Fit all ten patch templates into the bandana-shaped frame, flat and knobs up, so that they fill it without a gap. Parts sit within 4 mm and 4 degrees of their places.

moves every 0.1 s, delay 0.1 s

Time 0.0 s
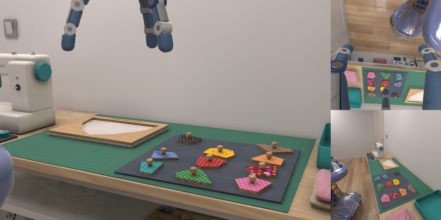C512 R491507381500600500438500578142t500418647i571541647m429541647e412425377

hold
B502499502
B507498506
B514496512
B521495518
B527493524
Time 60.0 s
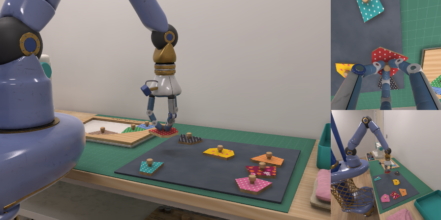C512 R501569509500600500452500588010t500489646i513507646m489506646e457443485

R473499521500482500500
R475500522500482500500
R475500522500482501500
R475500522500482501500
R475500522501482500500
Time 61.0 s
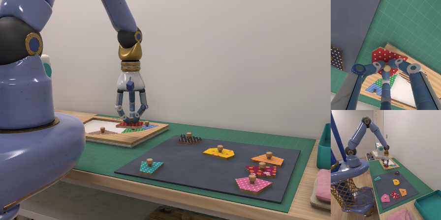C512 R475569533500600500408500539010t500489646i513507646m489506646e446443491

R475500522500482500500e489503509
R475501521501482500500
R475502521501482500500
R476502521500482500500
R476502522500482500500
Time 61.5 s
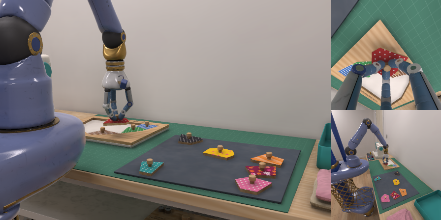C512 R462570545501600500400501505010t500489646i513507646m489506646e442445496

R476503521500483501500
R476503520500482501500
R477501520501482500500
R477501519501482500500
R478503519501482500500
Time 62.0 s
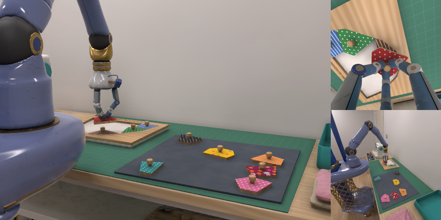C512 R449571556500600500404500472010t500489646i513507646m489506646e439449501

R480504518500483500500
R484503515500485500500
R487503512501488500500e494507508
R489506510501490500500
R492509507500492500500
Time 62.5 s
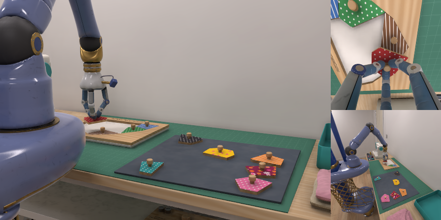C512 R441573564500600500414500448010t500489646i513507646m489506646e436453506

R496511505500495500500
R499511503
R499510501
R500507500
R500504499
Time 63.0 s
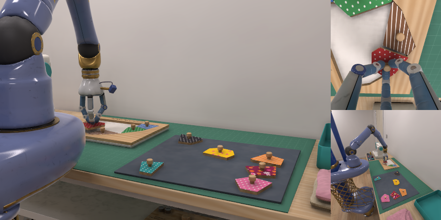C512 R440579565500600500417500444010t500489646i513507646m489506646e436457509

hold
R500500500
R500500500500499500500
hold
hold
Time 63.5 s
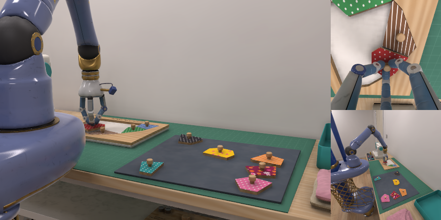C512 R440580565500600500417500444010t500489646i513507646m489506646e437458509

R500499500500502501500
R499500500499503501500
hold
R500501501499501500500
R501503500
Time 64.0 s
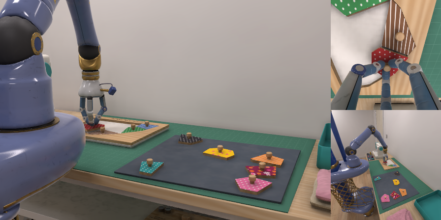C512 R440580566499600499416499446010t500489646i513507646m489506646e437458510

R501504500
R500504500
R500505500
R500505499t501514492i478490486m520491487
R500503499
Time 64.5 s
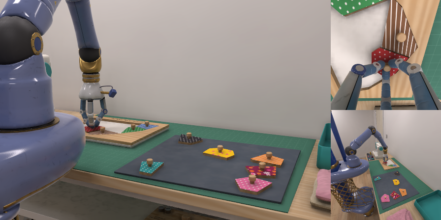C512 R440582565499600499416499446010t500489646i513507646m489506646e437460511

hold
R500500499
R500500498
R500499498
R500499498
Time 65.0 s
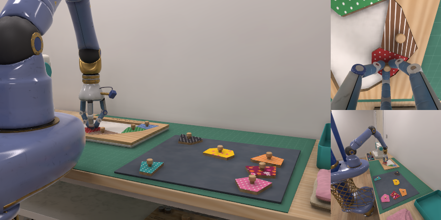C512 R440583565499600499416499446010t500489646i513508646m489507646e437460511

hold
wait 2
R499499499
R498499499
hold
hold
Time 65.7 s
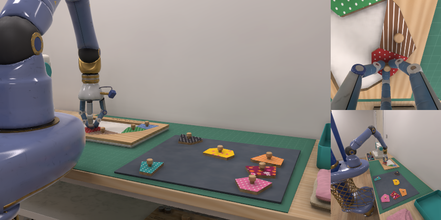C512 R439582564500600499416499446010t500489646i513507646m489507646e437459510

hold
Rt501507497i488494494m511495495
Rt500501500i499500500m501500500
Rt500499500i501501500m499500500
Rt500499500i501501500m499501500
R500500499t500499499i501501499m499501499
Rt500498499i502501499m498502499
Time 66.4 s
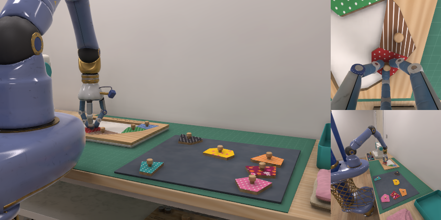C512 R439582564499600499416499446015t500486647i515508646m487507647e437459510

Rt500490499i507504500m492505500
R500500500t500487499i508505500m491505500
Rt500490500i505503500
Rt500496500i502501500
Rt500500501
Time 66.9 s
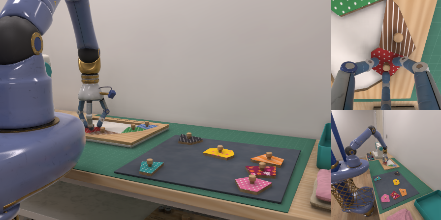C512 R439582564499600499416499446035t500474646i522512646m478513646e437459510

hold
R500499500
R500497500
R500494500
R500489499
R500485499
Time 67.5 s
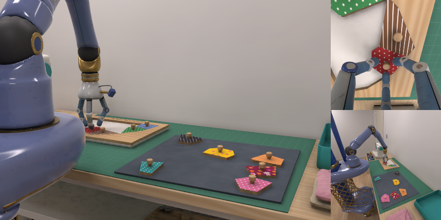C512 R439580564499600499416499446034t500475647i522512646m478513646e437458509

R499483500
R499485500
R500487501
R500492500
R500496501
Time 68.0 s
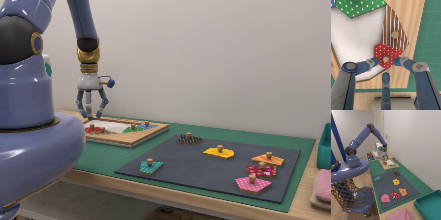C512 R439573564499600499416499446034t500475647i522512646m478513646e436454506

hold
hold
hold
R507499498500501500500
R515497495500503500500
R524495492501505500500
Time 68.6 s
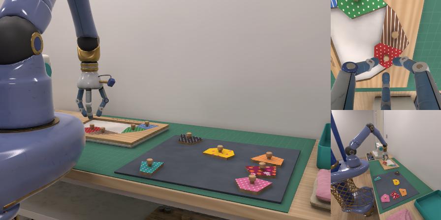C512 R441572564499600499415499447034t500475647i522512646m478513646e438453505

R531494489500506500500
R539494487500508500500e513494491
R545495485500509500500
R547496485500510499500
R548496486500510499500
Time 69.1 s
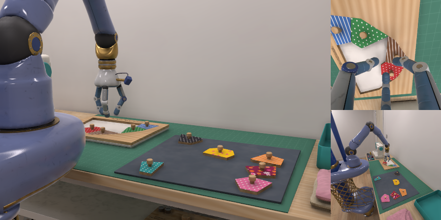C512 R460569557499600500408499460034t500475647i522512646m478513646e446450500

R548497487500510500500
R546498486500510500500
R546499484500510500500
R545500483500510499500
R548501483500510499500
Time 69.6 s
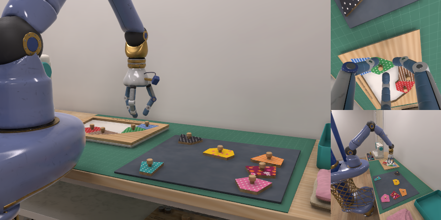C512 R486568549499600500403499478034t500475647i522512646m478513646e458451496

R548502485500510500500
R550503486500510500500e520511498
R549504486500510499500
R542503488500509499500
R534503489500507499500
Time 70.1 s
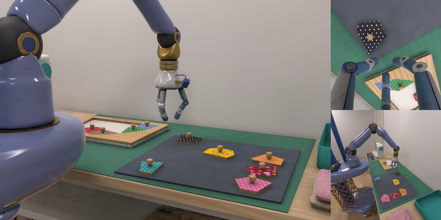C512 R512570541500600500400500496034t500475647i522512646m478513646e469457494

R525503491500505499500
R519502493500504499500
R513502495500503500500
R508501497500502500500
R504500499
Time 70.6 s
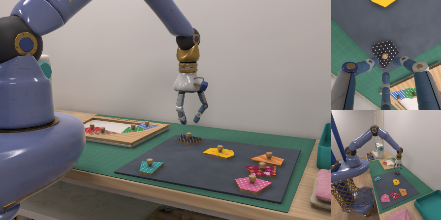C512 R523571537500600499400500504034t500475647i522512646m478513646e474461493

hold
hold
hold
R500503499
R500506499
R501510500
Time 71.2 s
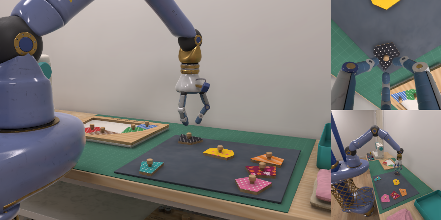C512 R523573536500600499400500505034t500475647i522512646m478513646e475461493

R501514501
R500516500
R499516499
R498515499
R499513500
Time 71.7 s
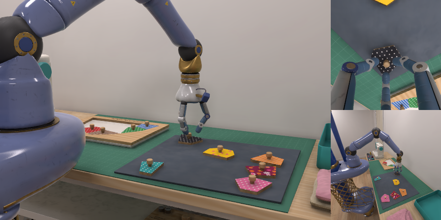C512 R523581536500600499400500505034t500475647i522512646m478513646e477466495

R499510500
R499506500
R499503500
hold
hold
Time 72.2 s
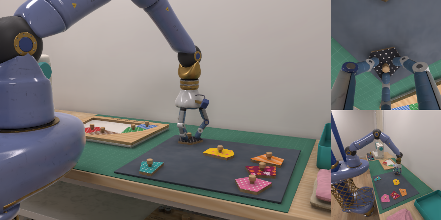C512 R523584536500600499400500505034t500475647i522512646m478513646e477467496

Rt500503500i498499500m502499500
Rt500505500i496498500m504498500
Rt500505500
Rt500505500i496498500m504498500
Rt500505500i496498500m504498500
Rt500505500i496498500m504498500
Rt500505500i496498500m504497500
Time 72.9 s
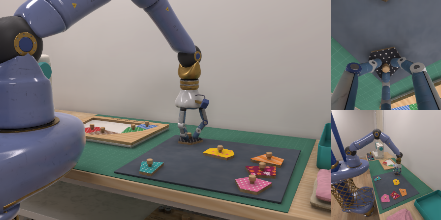C512 R523584536500600499400500505020t500483647i516509646m484510646e477467496

Rt500505500i496498500m504497500
R500498501t500505500i496498500m504497500
R500497501t500501500i496498500m500499500
Rt500502499i499500500m501499499
Rt500507496i493495496m509495495
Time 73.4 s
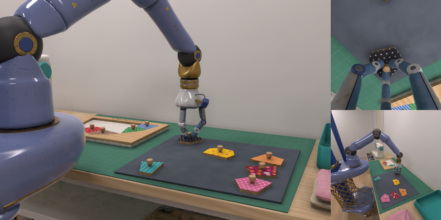C512 R523583537500600499400500505014t500486647i513507647m486508647e477467496

Rt500513493i486492491m517491490
Rm516491491
hold
hold
R499493500
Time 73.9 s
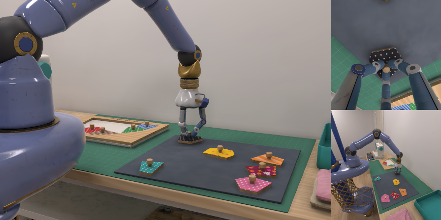C512 R523583537500600499400500505011t500488646i512507646m487508646e477467496

R499485500500501500500t500511495
R497481501501505500500
R495481502500509500500
R493483503500514500500
R491488504500517500500
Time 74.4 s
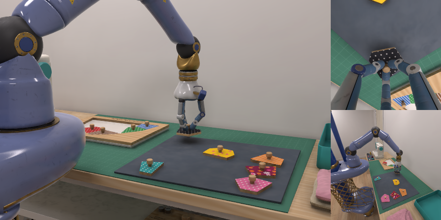C512 R521575537500600500402500518011t500488646i512507646m487508646e473461494

R490493505500518500500t500512494i486492492m515490491
R489495505500519500500t500513493i484491490m517489489
R488496505500518500500t500515492i482490489m519488488e487497508
R488496505500518501500i481490488m520487487
R488497506500518501500
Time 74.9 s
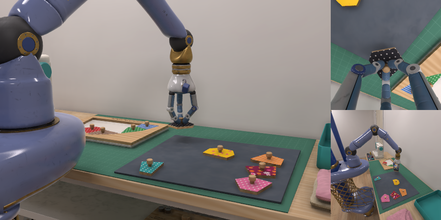C512 R515572540500600500413500550010t500489646i511506646m487507646e467459497

R489497506500518500500i482490488
R487497505500518500500
R486497505500518500500
R487497505500518500500
R486498506500518500500
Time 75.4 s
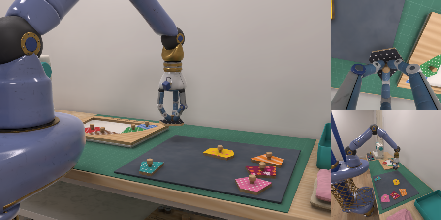C512 R509570543500600500433500574010t500488646i511506646m487507646e460457500

R486499506500518500500
R486499506500518500500
R486499506500518501500
R486499507500518501500
R486499507500518500500
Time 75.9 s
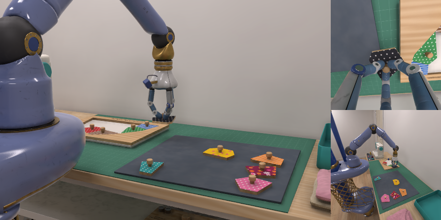C512 R500570547500600501465499594010t500488646i511506646m487507646e454456503

R486499506500518500500e484501507
R486499506500518500500
R486499507500518500500
R486500507500518500500
R487500506500518500500
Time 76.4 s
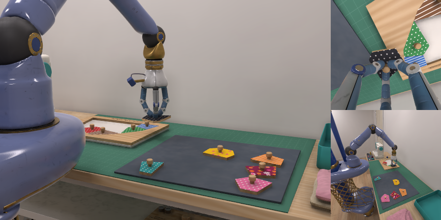C512 R493569551500600501498499600010t500488646i511506645m487507646e446457506

R487500506500518500500
R486499506500519500500
R486499506500518500500
R486499506500518501500
R487500506500518501500t499516491i482491488
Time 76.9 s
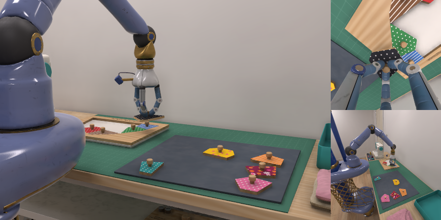C512 R486569554501600501529499596010t500488646i511506645m487507646e440457508

R487501506500518500500
R487501506500518500500
R486501507501518500500
R487501507501518500500
R487501506500518500500
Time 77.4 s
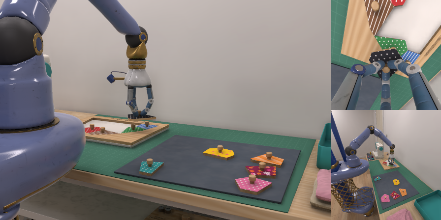C512 R479570557500600501559499580010t500489646i511506645m487507646e433458510

R486501506500518500500
R486501505500519500500e484505504
R486501505500519500500
R487501506500518500500
R488501506500518500500
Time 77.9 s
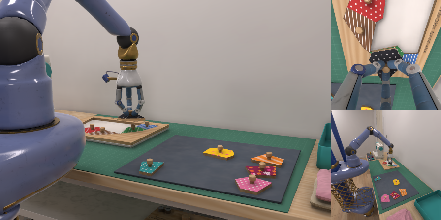C512 R471571561501600501585499552010t500489646i511506645m487507646e426461512

R488501506500518501500
R488501506501518500500t499515492i482492489
R488502506501518500500
R488502505500518500500
R489501505500518500500
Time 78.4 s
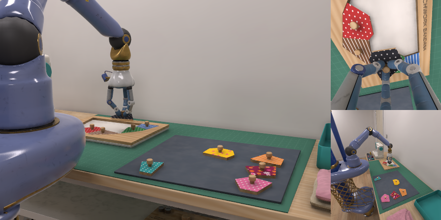C512 R465571564500600501597499524010t500489646i511507645m487507646e420463513

R491502504500516500500
R493503504500514501500
R494506504500512501500t499513493i485493491m518490489
R495509503500509500500t499511495i488494494m515492492
R496512502501506500500t499511495
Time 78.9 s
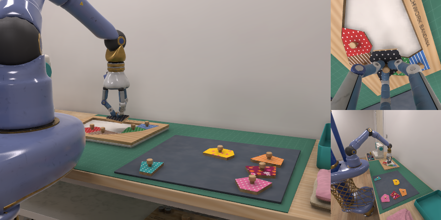C512 R461574566500600501600500497010t500489646i510507645m487507646e416466515

R498513501501503500500t499511494m516492491e496509505
R499511500t499511494i488493493
R499508500
R500506499500500500500t499510495
hold
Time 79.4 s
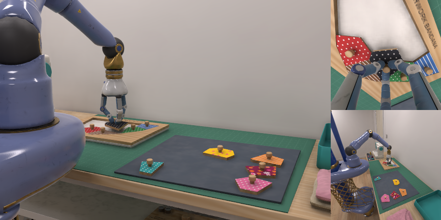C512 R460579566500600501600500493010t500489646i511507646m487507647e415470517

hold
hold
R501500500
Rt499510495m517491491
R500500500500497500500t499510495
R499500500499494500500t499510495
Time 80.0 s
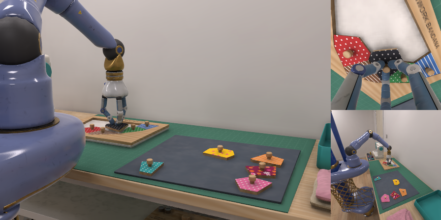C512 R460580566500600501600500494010t500489646i511507646m487507647e416470517

R500500500499494500500t499510495
R501500500499494500500t499510495m517492490
Rt499510495
Rt499510495i488492493
Rt499510495
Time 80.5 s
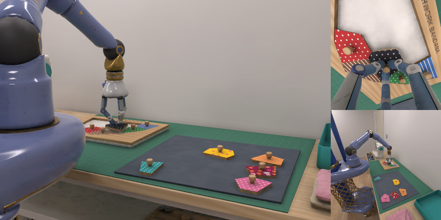C512 R460580566500600500600500502010t500489646i511507646m487508647e416470517

Rt499510495
R499500501t499510495i488493493
R499500504499501500500t499510495
R499500506499502499500t499510495
R500500505t499510495
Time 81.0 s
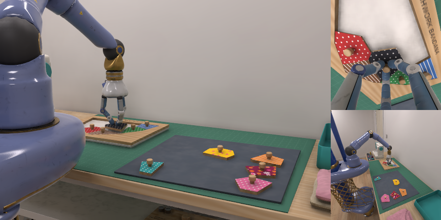C512 R460580568501600499600499501010t500489646i511507646m487508646e416471518

Rt499510495
R501501499t499510495
R500502499t499510495
R500503499t499510495m517491490
R500504500t499510495
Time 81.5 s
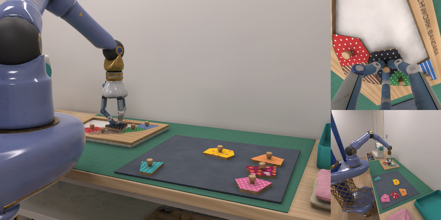C512 R460581568501600499600499500010t500489646i511507646m487508646e416472518

R500503500t499510495
R500502500t499510495
R500501498t499510495i488494493
R500500496t499510495
R499500495t498510495
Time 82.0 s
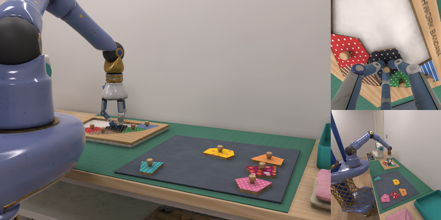C512 R460582567501600499600499500010t500489646i512507646m487508646e416472518

R499500495t498510495
R500500495t498510495
R501500495t498510495
R501500496t498510495
R501500497499500501500t498510495
